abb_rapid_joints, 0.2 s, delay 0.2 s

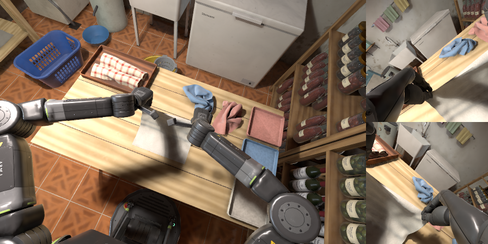R joints 112 23 -117 94 67 -56 78, 567 -61 148, 5 0 -100, 100 8 5, 0, tips 15 41 126, 21 48 125, 3 51 127, -13 47 122, -28 49 109. L joints 101 41 -101 100 59 -65 68, 566 164 148, 6 0 -100, -100 2 -6, 0, tips 15 -40 126, 21 -54 127, 4 -52 126, -12 -47 122, -28 -49 109. Torso joints 330. Base. Camera 251 -48 858, 39 5 -92, 34 -93 9
T_ROB_R: MoveAbsJ [112.0,23.1,-117.2,94.4,67.2,-55.6,78.2], vmax, fine, tool0;
T_ROB_R: g_MoveTo 0.0;
T_ROB_R: Set_thumb [14.7,41.2,125.6];
T_ROB_R: Set_index [20.9,47.9,124.8];
T_ROB_R: Set_middle [3.5,51.3,126.7];
T_ROB_R: Set_ring [-12.6,46.7,121.8];
T_ROB_R: Set_little [-28.0,48.8,109.1];
T_ROB_L: MoveAbsJ [100.6,41.2,-101.4,100.2,59.1,-64.5,67.5], vmax, fine, tool0;
T_ROB_L: g_MoveTo 0.0;
T_ROB_L: Set_thumb [14.9,-39.7,125.8];
T_ROB_L: Set_index [20.6,-54.1,126.7];
T_ROB_L: Set_middle [3.9,-51.8,126.0];
T_ROB_L: Set_ring [-12.3,-47.2,122.0];
T_ROB_L: Set_little [-27.6,-48.7,108.9];
Set_torso [329.5];
Set_base [0.0,0.0,0.0];

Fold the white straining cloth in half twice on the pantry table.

T_ROB_R: MoveAbsJ [114.1,25.5,-116.9,103.0,65.0,-59.3,84.5], vmax, fine, tool0;
T_ROB_R: Set_thumb [17.1,64.9,116.5];
T_ROB_R: Set_index [19.6,36.4,119.7];
T_ROB_R: Set_middle [4.1,42.6,123.0];
T_ROB_R: Set_ring [-12.6,47.4,121.7];
T_ROB_R: Set_little [-27.9,49.7,109.1];
T_ROB_L: MoveAbsJ [102.7,44.5,-102.4,108.6,58.4,-66.6,71.2], vmax, fine, tool0;
T_ROB_L: Set_thumb [17.2,-63.9,116.7];
T_ROB_L: Set_index [19.7,-40.2,121.5];
T_ROB_L: Set_middle [4.5,-44.8,122.6];
T_ROB_L: Set_ring [-12.3,-47.7,122.0];
T_ROB_L: Set_little [-27.7,-49.2,108.9];
Set_torso [330.5];
Set_base [0.0,0.1,0.0];
